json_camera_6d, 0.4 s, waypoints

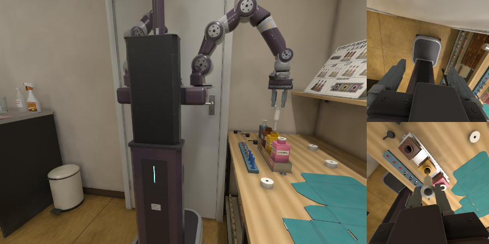R 461 -85 824, 1 97 23, 75 14 -64, 31. L -59 -181 1178, 1 97 23, 98 4 -19, 94. Base. Camera 394, -1 -97 -23
{"right": {"position": [0.461, -0.085, 0.824], "rotation": [0.656, -0.176, 0.734, 0.754, 0.144, -0.640], "gripper": 0.031}, "left": {"position": [-0.059, -0.181, 1.178], "rotation": [0.190, -0.226, 0.955, 0.982, 0.037, -0.187], "gripper": 0.094}, "base": [0.000, 0.000, 0.000]}

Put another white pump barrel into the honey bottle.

{"right": {"position": [0.464, -0.009, 0.845], "rotation": [0.656, -0.176, 0.734, 0.754, 0.143, -0.641], "gripper": 0.020}, "left": {"position": [-0.059, -0.181, 1.178], "rotation": [0.190, -0.226, 0.955, 0.982, 0.036, -0.187], "gripper": 0.094}, "base": [0.000, 0.000, 0.001]}
